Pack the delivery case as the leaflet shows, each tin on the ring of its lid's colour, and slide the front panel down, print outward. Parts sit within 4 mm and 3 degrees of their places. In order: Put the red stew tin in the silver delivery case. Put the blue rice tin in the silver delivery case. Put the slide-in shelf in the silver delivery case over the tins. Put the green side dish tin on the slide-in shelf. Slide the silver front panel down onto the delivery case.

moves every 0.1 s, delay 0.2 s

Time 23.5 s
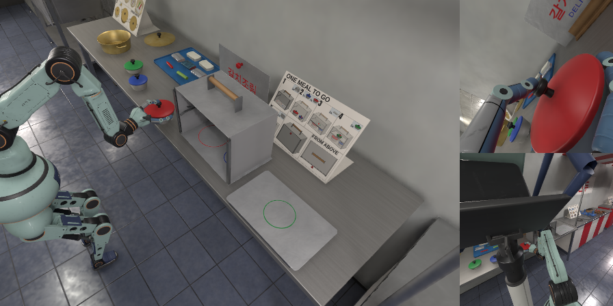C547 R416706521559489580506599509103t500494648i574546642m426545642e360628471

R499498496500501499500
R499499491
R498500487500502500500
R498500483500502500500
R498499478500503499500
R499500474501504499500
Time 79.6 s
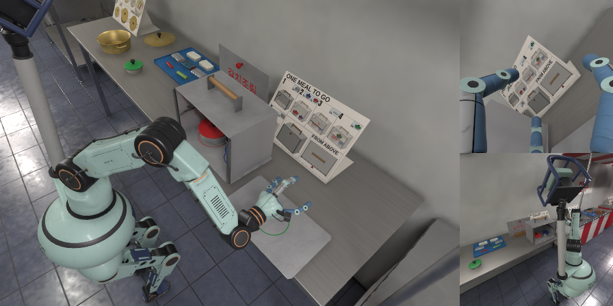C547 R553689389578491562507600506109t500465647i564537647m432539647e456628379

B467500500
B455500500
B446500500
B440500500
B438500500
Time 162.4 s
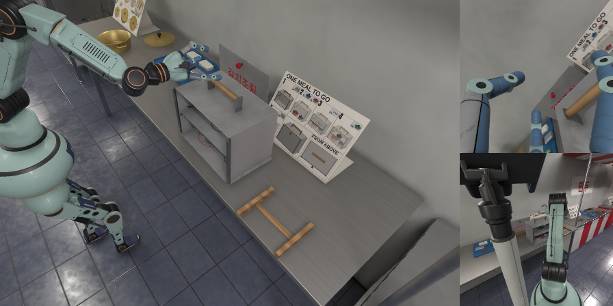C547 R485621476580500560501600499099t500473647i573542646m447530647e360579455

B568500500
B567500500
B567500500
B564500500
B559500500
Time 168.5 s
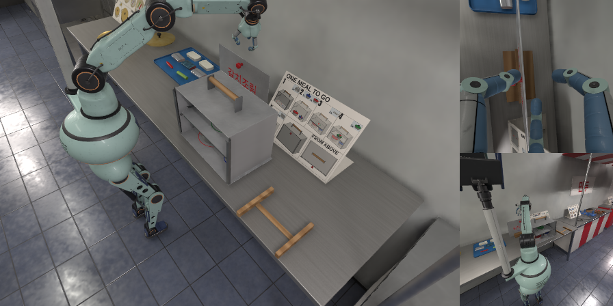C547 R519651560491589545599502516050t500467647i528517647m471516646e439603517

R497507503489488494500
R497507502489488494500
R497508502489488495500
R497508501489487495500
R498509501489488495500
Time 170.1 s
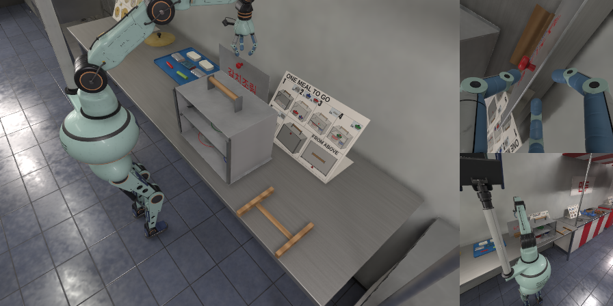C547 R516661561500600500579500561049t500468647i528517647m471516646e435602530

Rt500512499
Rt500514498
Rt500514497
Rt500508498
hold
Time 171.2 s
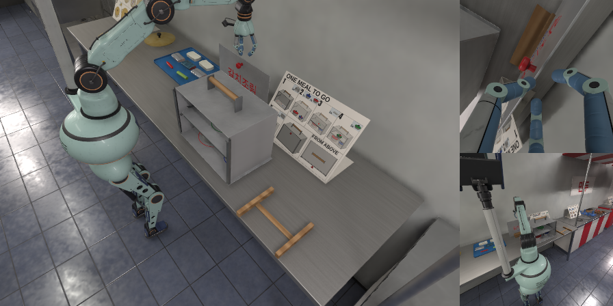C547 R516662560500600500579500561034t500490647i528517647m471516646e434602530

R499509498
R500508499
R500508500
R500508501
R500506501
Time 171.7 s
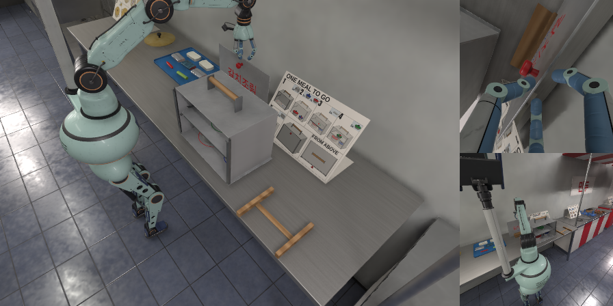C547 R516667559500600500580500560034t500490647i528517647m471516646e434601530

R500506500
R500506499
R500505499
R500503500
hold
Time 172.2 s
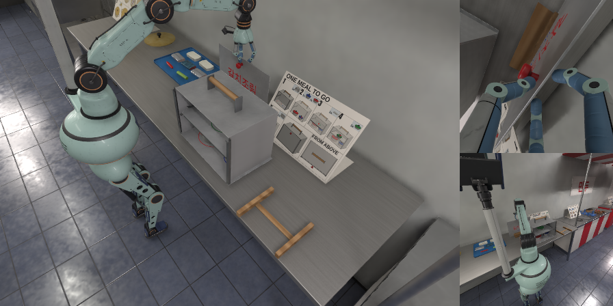C547 R516670559500600500580500560034t500490647i528517647m471516646e434601530

hold
hold
Rt500509496i492496501m506496502
hold
Ri492495500m507496501
Rt500504497i491494498m510495498
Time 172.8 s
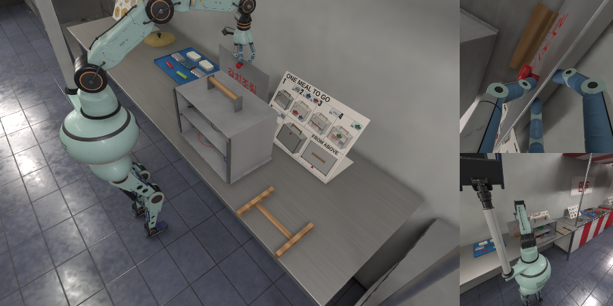C547 R516671559500600500580500560024t500496644i524514648m475514648e434601530

Rt500505496i490492497m511494497
Rt500506496i493493498m507494498
Rt500508496i498494499m500496500
Rt500510496i502495500m496497501
Rt500511496i504495501m494497502
hold
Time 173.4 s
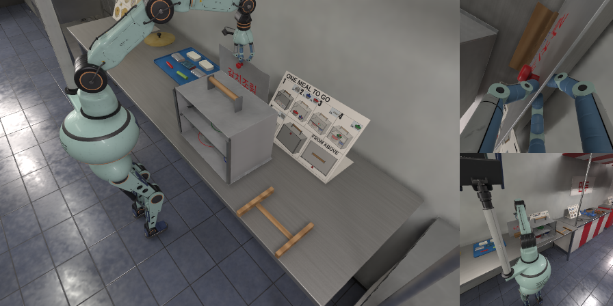C547 R516671559500600500580500560015t500497644i517512648m482513648e434601530

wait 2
R500499500
R500497500
R500495500
R499493500
R499492499
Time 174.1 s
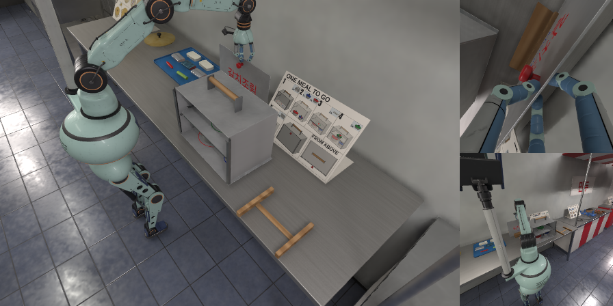C547 R516670559500600500580500560018t500498645i519513649m478514650e434601530

R499493499
R500492500
R500493500
R499495500
R499496500
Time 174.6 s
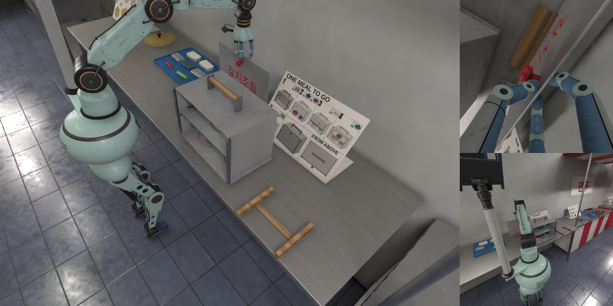C547 R516667559500600500580500560018t500498645i519513649m478514650e434600530

hold
R500498500
hold
hold
R500498500
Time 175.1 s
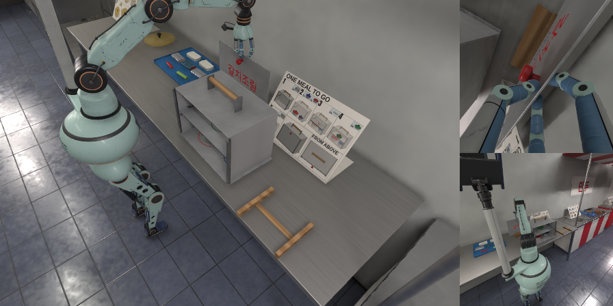C547 R515666559500600500580500560018t500498645i519513649m478514650e434600530

R500496500
R499495500
R499494500
R500493500
R500491500
R500491500
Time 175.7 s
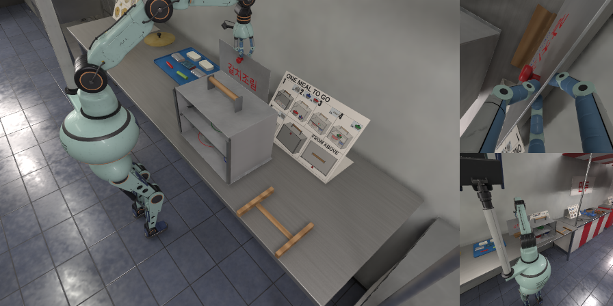C547 R515663559500600500580500560018t500498645i519513649m478514650e434600530

R499491500
R499491500
R499490500
R500491499
R500491499
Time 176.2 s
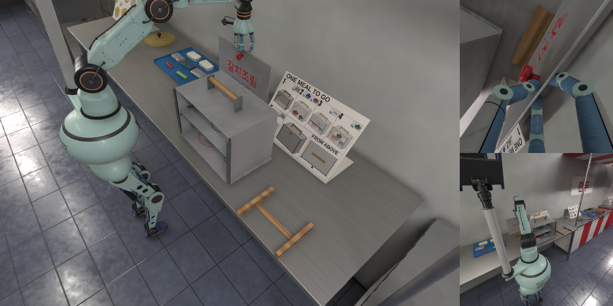C547 R515658559500600500580500560018t500498645i519513649m478514650e434600530

R500492500
R500493500
R500495500
R500496500
hold
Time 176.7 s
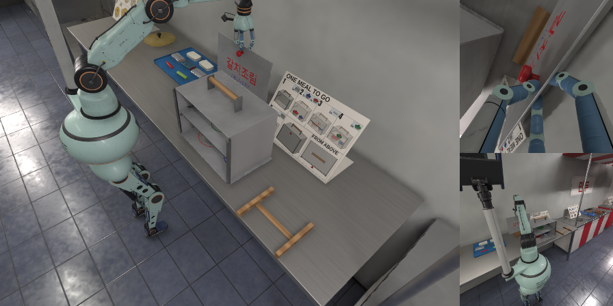C547 R515655559500600500580500560018t500498645i520513649m478514650e434601530

hold
R500499500
hold
R499499501
R496499503
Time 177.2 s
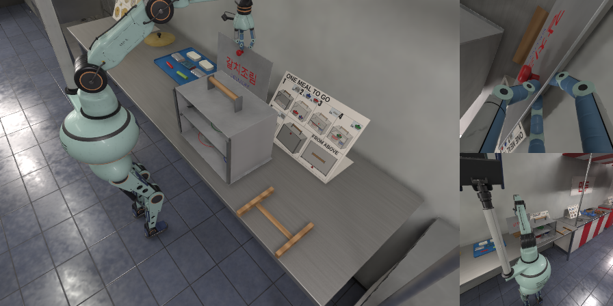C547 R516655559500600500580500560018t500498645i520513649m478514650e434601530

R493498507
R490497512
R487497517
R484495520
R481494523
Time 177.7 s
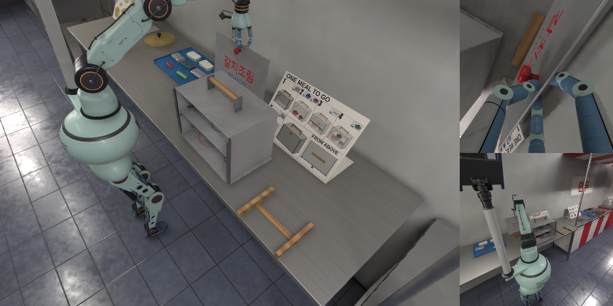C547 R511654566500600500580500560018t500498645i520513649m478514650e431598532

R479493524
R478494523
R478494522500501500500
R477493521
R476492520
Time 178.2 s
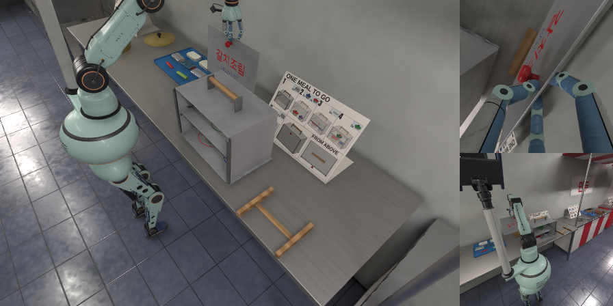C547 R500652577500600500580500559018t500498645i520513649m478514650e424592536

R475491520
R475491520501500500500
R475491518
R474490517
R473490515
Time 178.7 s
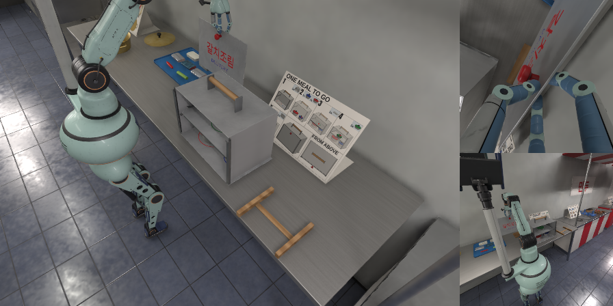C547 R487648588501600500581499559018t500498645i520513649m478514650e415586538

R472488510501501500500
R471485505
R472482498
R474480492500500500500
R475479488
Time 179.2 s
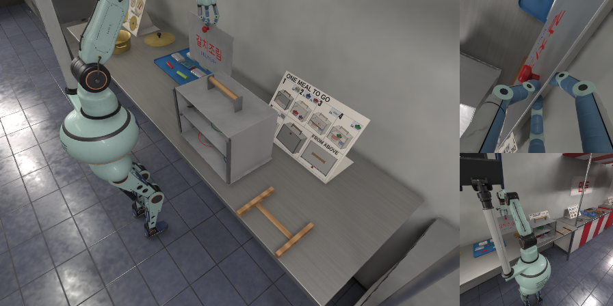C547 R472641592501600501581498558018t500498645i520513649m478514650e404578536

R475480487500500500500
R477481487
R478481486500500500500
R478481485
R478481485500501500500
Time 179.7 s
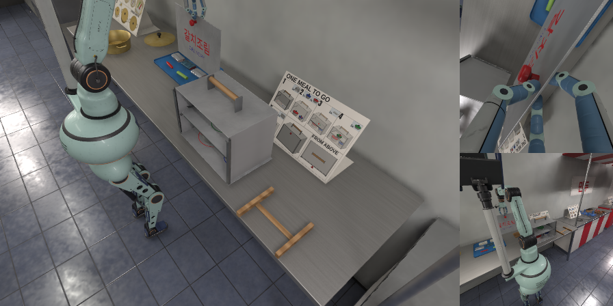C547 R459631585502600502581497558018t500498645i520513649m478514650e392570527

R478480486
R478480485500500500500
R478479484
R479479485500500500500
R480478484
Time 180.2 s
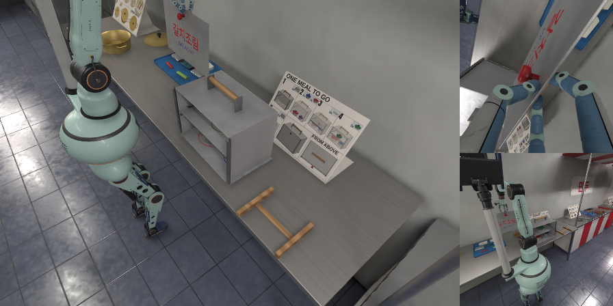C547 R447621577503600502581496558018t500498645i520513649m478514650e381564518

R482478483500500500500
R483478483
R483478483
R483480482500501500500
R483481480
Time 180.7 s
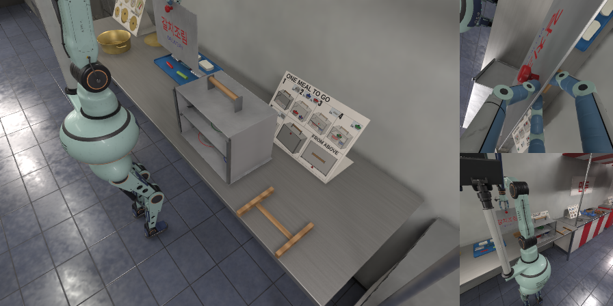C547 R437609569504600503581495558018t500498645i520513649m478514650e371562509

R484483477500500500500
R487486474500500499500
R493489471
R498491469500500500500
R503494468501500500500
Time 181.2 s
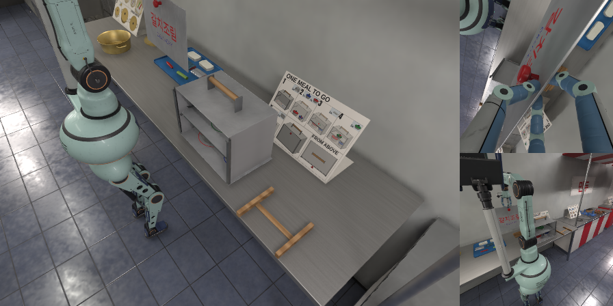C547 R430601555505600503582494557018t500498645i520513649m478514650e361561501

R506496468500500499500
R508496468500500499500
R509497468500500499500
R510498469500500499500
R511499470500500498500
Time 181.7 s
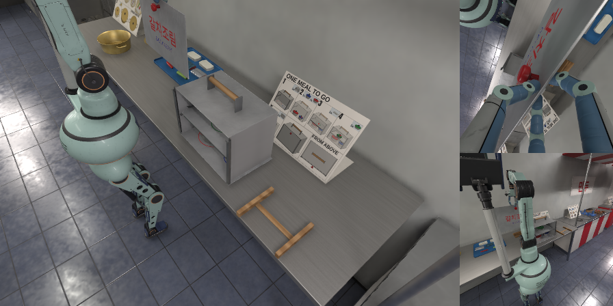C547 R433599538506600505582492557018t500498645i520513649m478514650e353562500

R512500471
R512500470500500498500
R513500471
R513500471500500498500
R513500471501500498500
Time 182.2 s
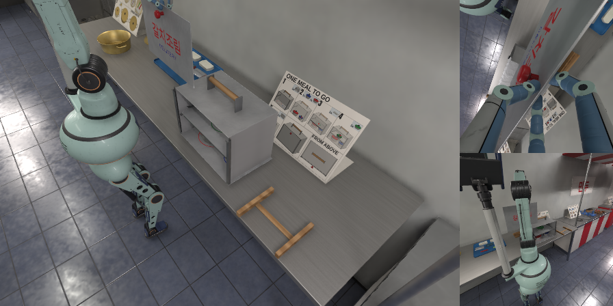C547 R439600522509599507581489557018t500498645i520513649m478514650e352562504

R512500469
R513500469500500498500
R514499470500500498500
R513499471500500498500
R514500470501500498500
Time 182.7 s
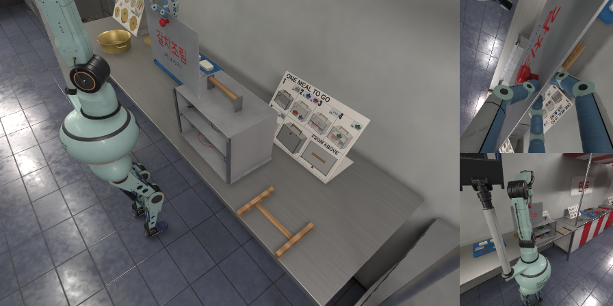C547 R447600505512599509581485557018t500498645i520513649m478514650e356562508

R514500470
R514500470500501498500
R514500471500501498500
R513500471500500498500
R513501472501500498500
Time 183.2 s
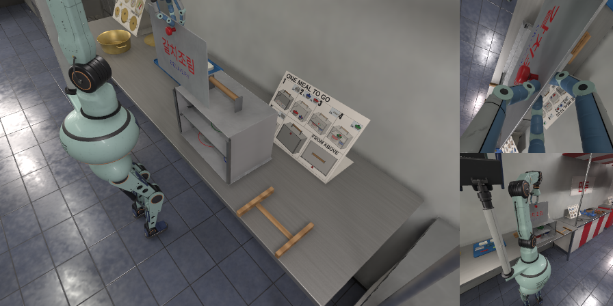C547 R454600489515598511581482556018t500498645i520513649m478514650e365562508

R513501473
R514502472500500499500
R515503471500500498500
R515503471501500498500
R514503471
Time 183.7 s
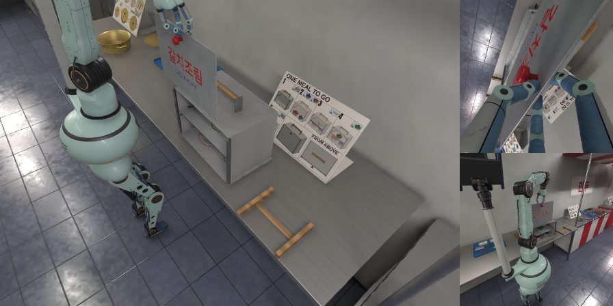C547 R462601474517598512580479556018t500498645i520513649m478514650e376562503

R513503476500500499500
R511502481500500498500
R508501486
R504500490
R502500495
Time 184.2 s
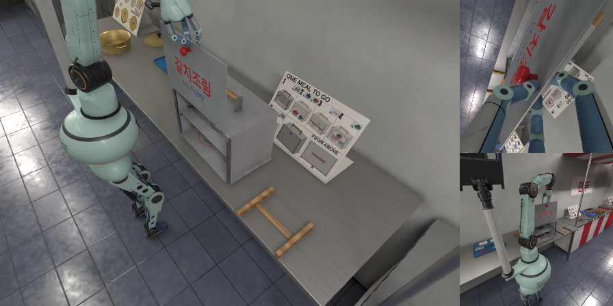C547 R469603461520597514579476556018t500498645i520513649m478514650e384564496

hold
hold
hold
R500499500
R501500500501501500500
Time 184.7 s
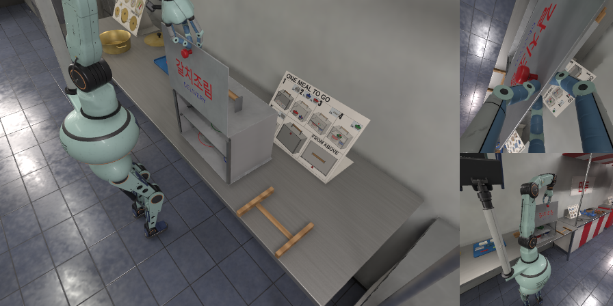C547 R469603460520597513579476556018t500498645i520513649m478514650e385564496

R501502501
R501502501
R501502501
R501503501
R501503501
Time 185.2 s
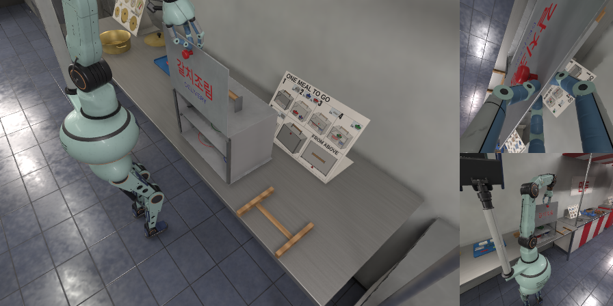C547 R470605460520597514580476555019t500498645i520513649m478514650e385564496

R500502500
R500502500
R500503500501500500500
R500503500
R500503500
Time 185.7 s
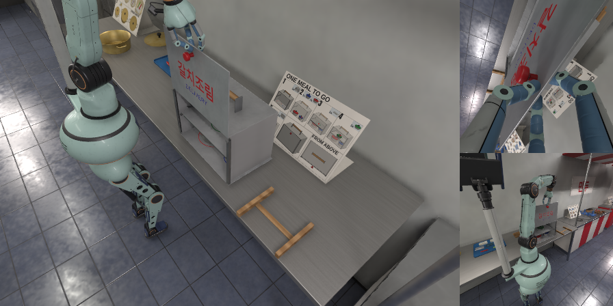C547 R470607461520597515580476555019t500498645i520513649m478514650e385564496

R500503500
R500503500
R500503500
R499503500
R499503500
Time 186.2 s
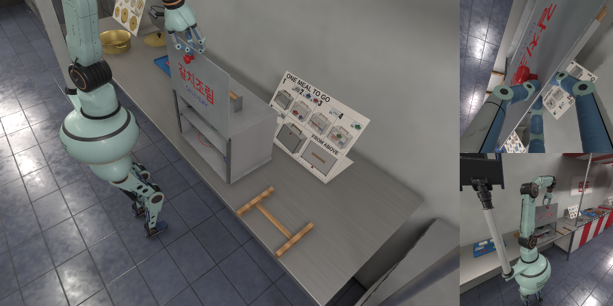C547 R470609461520597515580475555019t500498645i520513649m478514650e385564496

R500503500
R500504500
R500504500
R500504500
R499504500
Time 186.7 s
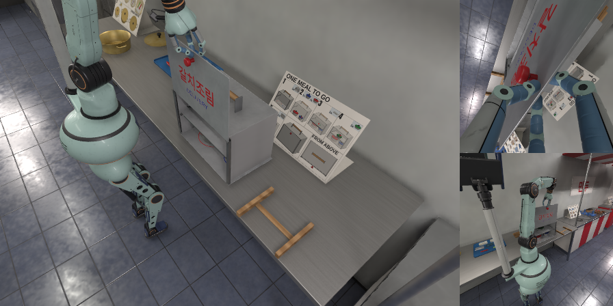C547 R470612461520597515580475555019t500498645i520513649m478514650e385564496

R499504500
R500504500
R500505500
R500505500
R499504500
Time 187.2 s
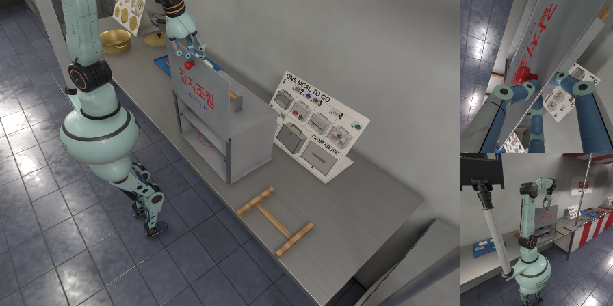C547 R470614461520597515580475555019t500498645i520513649m478514650e384564496

R499504501
R500505501
R500505500
R500504500
R500503500
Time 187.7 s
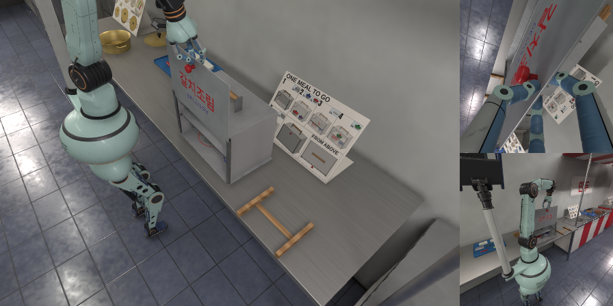C547 R470618461519597515580475555019t500498645i520513649m478514650e384564497

hold
R500500500
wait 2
R499500500
R499503500
R500505500
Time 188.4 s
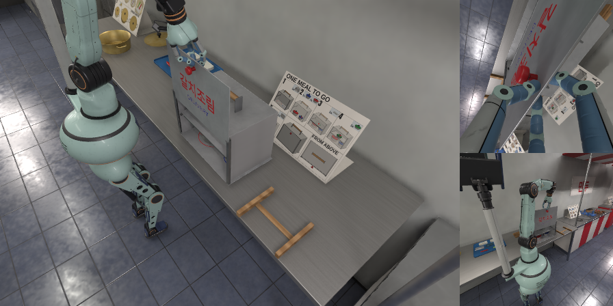C547 R470619461520597515580475555019t500498645i520513649m478514650e384564497

R500505500
R500504499
R499504499
R499505500
R499505500
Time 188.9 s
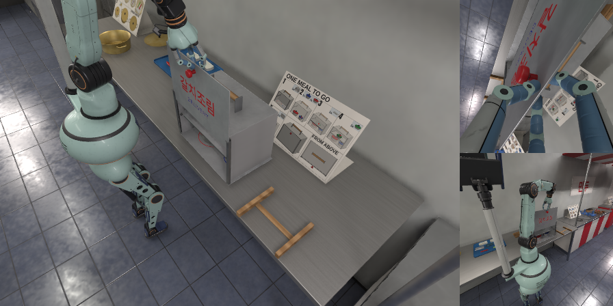C547 R470622460520597515580475555019t500498645i520513649m478514650e384564497

R500504500
R500504500
R500505500
R500505499
R500505499
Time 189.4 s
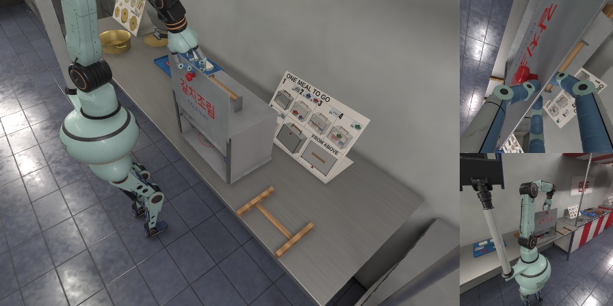C547 R470625460520597515580475555019t500498645i520513649m478514650e384564497

R500504500
R500504500
R500505500
R500505500
R500505500
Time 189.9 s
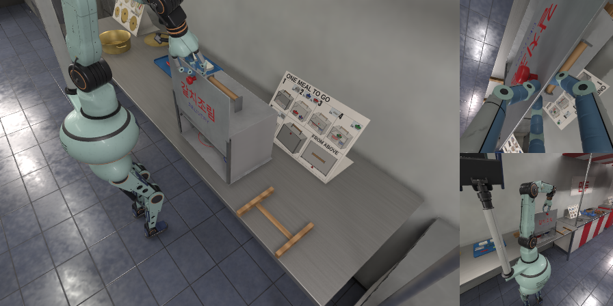C547 R470629460520597515580475555019t500498645i520513649m478514650e384564497

R499505500
R499505500
R499504500
R500504500
R500504500
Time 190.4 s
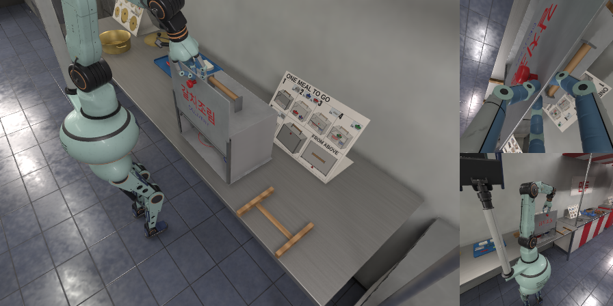C547 R470631460520597515580475555019t500498645i520513649m478514650e384564497

R500505500
R500505500
R499504500
R499504500
R499504499
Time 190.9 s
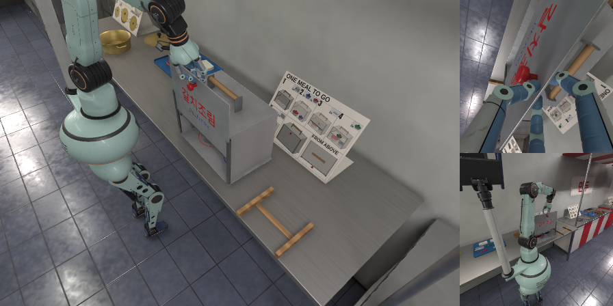C547 R470634460520597515580475555019t500498645i520513649m478514650e385564496

R499505500
R499505500
R500505500
R500505500
R500505500
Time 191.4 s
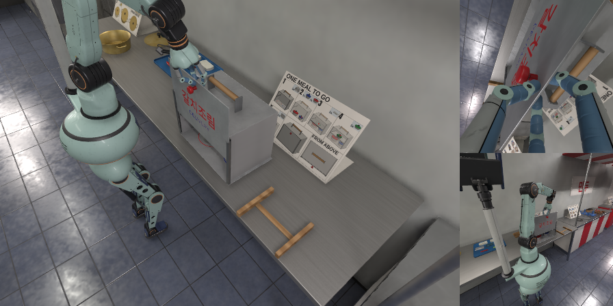C547 R470637460520597515580475555019t500498645i520513649m478514650e385564496

R500505500
R500505500
R500505500
R499505500
R499505500
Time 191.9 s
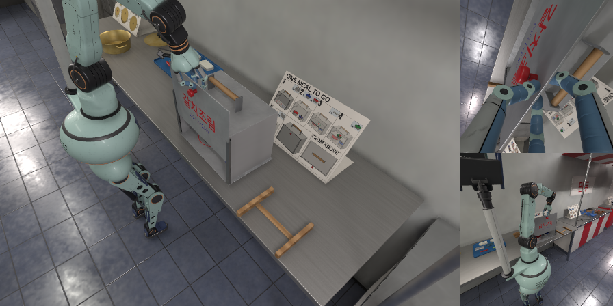C547 R470641460520597515580475555019t500498645i520513649m478514650e385564496

R500504500
R500504500
R500505500
R500505500
R500504500
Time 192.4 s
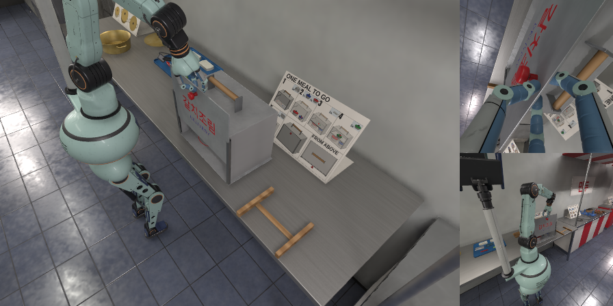C547 R470644460519597515580475555019t500498645i520513649m478514650e386565496

R500504501
R500505501
R499505500
R499505500
R500504500
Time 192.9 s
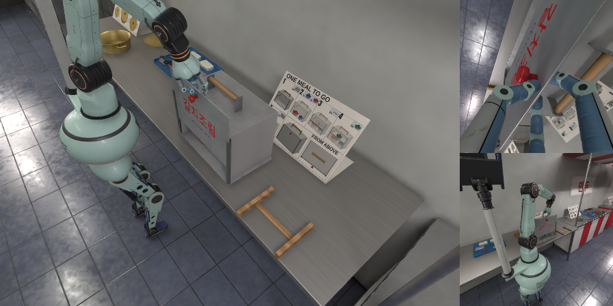C547 R470647460519597515580475555019t500498645i520513649m478514650e387565496

R500504499
R500505499
R500505500
R500505500
R500505500
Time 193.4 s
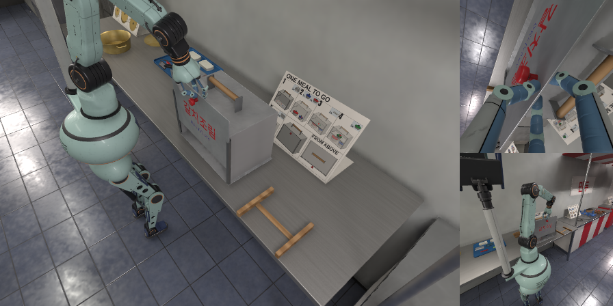C547 R470650460520597515580475555019t500498645i520513649m478514650e387565495

R499505500
R499504500
R500504500
R500505500
R500505500
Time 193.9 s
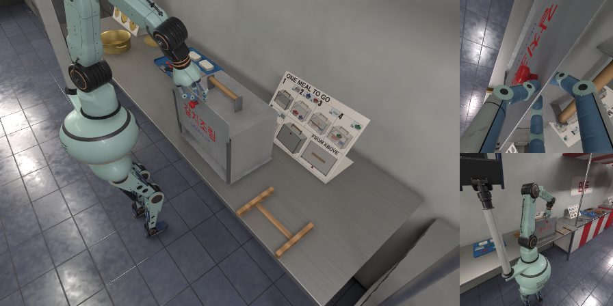C547 R470653460520597515580475555019t500498645i520513649m478514650e388565495

R499505500
R499505500
R500505500
R500505500
R499505500
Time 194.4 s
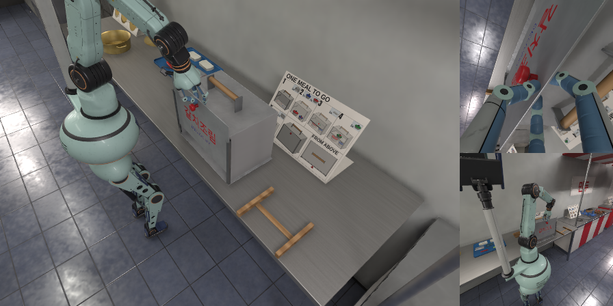C547 R470657460520597515580475555019t500498645i520513649m477514650e389566494

R499505500
R500505500
R500505499
R500504499
R500504500
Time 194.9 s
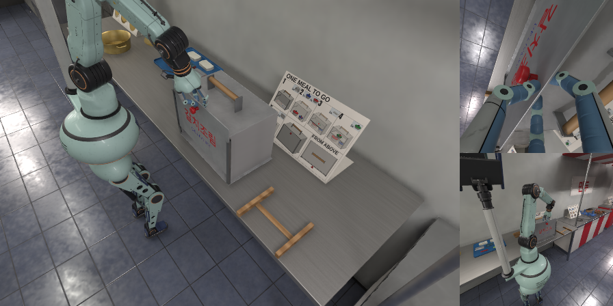C547 R470660460520597515580475555019t500499645i520513649m477514650e390566494

R500505500
R500505500
R500505500
R500505500
R499505500
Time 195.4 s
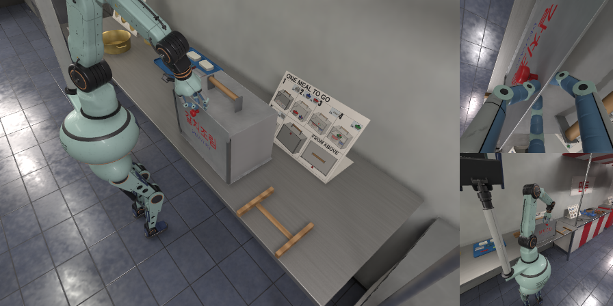C547 R470663460520597515580475555019t500499645i521513649m478514650e391566493

R499505500
R500504500
hold
R499499500t500501497
Rt500501495
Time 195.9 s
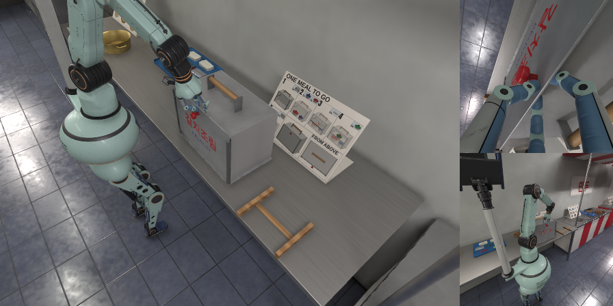C547 R470665460520597515580475555019t500499645i521513649m478514650e392567492

Rt500499495
Rt500501495
Rt500502497
Rt500504500m500496499
Rt500496498i509505500m490506500
Rt500494496i514508502m485509502
